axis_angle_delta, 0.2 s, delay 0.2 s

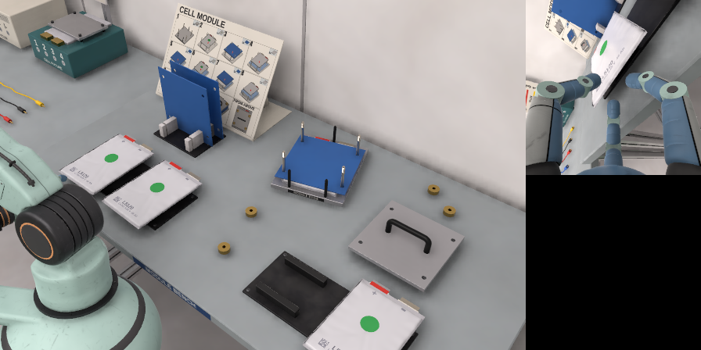R 266 190 45, 85 -49 -20, -18 9 -98, 36, tips 0 -26 147, 22 13 146, -22 13 146. Base. Camera -670 -507 991, 74 13 -66, 16 -99 -2

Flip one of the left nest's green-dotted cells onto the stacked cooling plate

position: 0.6 0.7 -1.5; rotation: 0.60 -0.12 -0.79 1.1; gripper: 3.5; thumb: 0.0 0.0 0.0; index: 0.0 0.0 0.0; middle: 0.0 0.0 0.0
base: 0.0 0.0 0.0
